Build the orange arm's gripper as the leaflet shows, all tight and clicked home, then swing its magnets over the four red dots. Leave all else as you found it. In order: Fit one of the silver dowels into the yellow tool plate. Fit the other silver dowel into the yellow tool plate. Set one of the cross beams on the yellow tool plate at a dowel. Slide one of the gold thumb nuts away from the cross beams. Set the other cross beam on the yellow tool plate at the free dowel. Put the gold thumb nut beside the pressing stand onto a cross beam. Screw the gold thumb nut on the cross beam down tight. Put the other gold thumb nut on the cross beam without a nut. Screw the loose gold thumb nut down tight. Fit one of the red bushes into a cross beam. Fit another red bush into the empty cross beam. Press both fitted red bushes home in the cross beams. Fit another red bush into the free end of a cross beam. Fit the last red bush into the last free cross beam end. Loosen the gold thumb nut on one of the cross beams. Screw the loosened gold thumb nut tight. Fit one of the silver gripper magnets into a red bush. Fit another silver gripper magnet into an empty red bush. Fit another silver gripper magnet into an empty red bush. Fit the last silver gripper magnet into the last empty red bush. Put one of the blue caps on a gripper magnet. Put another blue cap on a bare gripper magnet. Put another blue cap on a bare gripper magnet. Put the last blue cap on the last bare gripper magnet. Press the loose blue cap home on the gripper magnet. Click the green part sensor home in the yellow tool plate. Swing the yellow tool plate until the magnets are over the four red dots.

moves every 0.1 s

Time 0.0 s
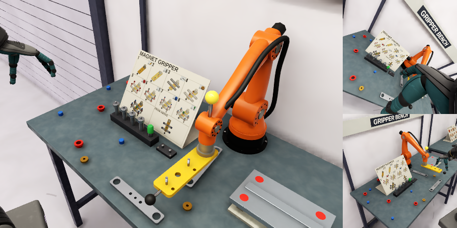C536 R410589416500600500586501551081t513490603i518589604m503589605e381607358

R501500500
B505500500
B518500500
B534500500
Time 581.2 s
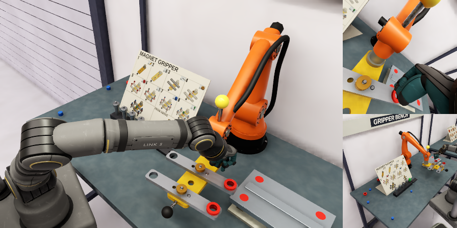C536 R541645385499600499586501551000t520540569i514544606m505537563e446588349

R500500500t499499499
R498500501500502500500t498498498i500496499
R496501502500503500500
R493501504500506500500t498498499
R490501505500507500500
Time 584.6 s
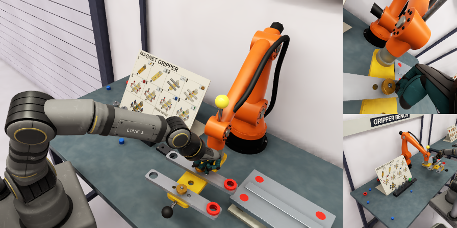C536 R532654391500600500596501527000t518537567i515539604m505537563e437581359

hold
Ri500502501
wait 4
R500505499i499503501
R500506499
R500507499
R500508499
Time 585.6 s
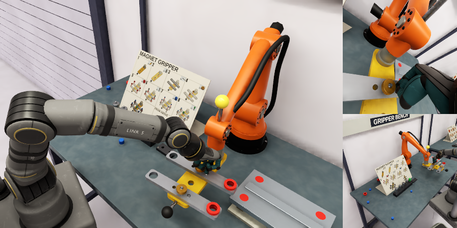C536 R532654391500600500596500527000t518537567i515539604m505537563e438581359

R500509498i499504501
hold
R499510498
hold
Ri498507502
R499510498i498508502
hold
R499510498i499506502
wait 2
R499508498i498507502
R499505498e500499503
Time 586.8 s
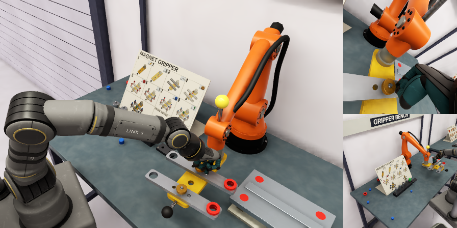C536 R532654391500600500596500527000t518537568i515539604m505537563e437581359

R499500498i498507502
R501496498i498507502
R503494497
R506494495i499504501
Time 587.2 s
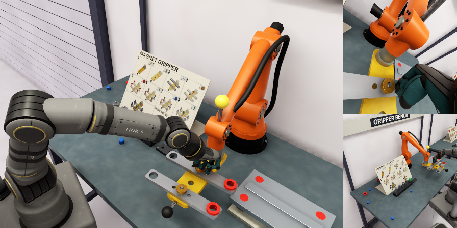C536 R531653391499600500596501527000t518537568i514544606m505537563e437580360

R506496495i500497499
R506498495i501495499
R505501497i501495499
R503502498
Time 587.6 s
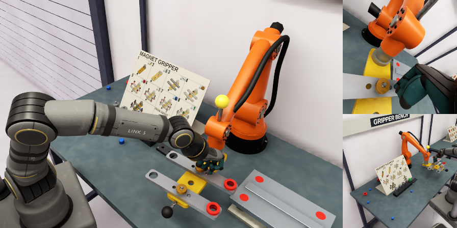C536 R533652389499600500596501527000t518537568i514542605m505537563e438581359

hold
hold
R501500500
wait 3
R500501500
R500502500
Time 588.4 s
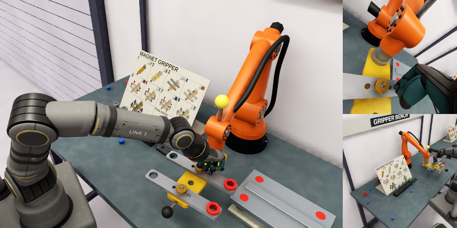C536 R534652389499600500596501527000t518537568i515540605m505537563e439581358

R501504500
R501506500
R501507500
R500508500
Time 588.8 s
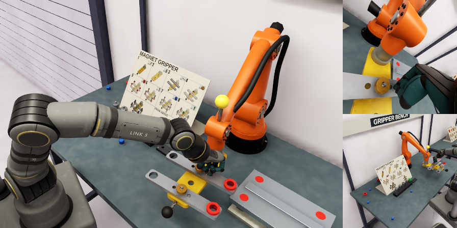C536 R534653389500600500596500527000t518537568i515540605m505537563e439581358

R499509500
R499510500
Ri499500500
R499511500
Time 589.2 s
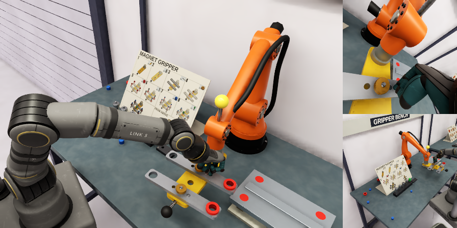C536 R534654389500600500596500527000t518537568i515539604m505537562e439582358

Ri500501500
Ri500502501
hold
Ri500502501
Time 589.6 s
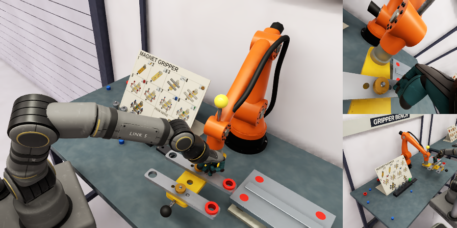C536 R534654389501600500596499527000t518537567i515539604m505537563e439582358

hold
hold
hold
R499510499
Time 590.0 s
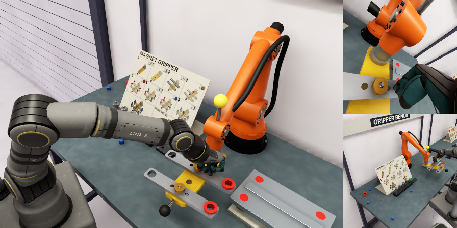C536 R534654389501600500596499527000t518537567i515539604m505537562e439582358

R499508499
R499505499
R499499499
R499493499
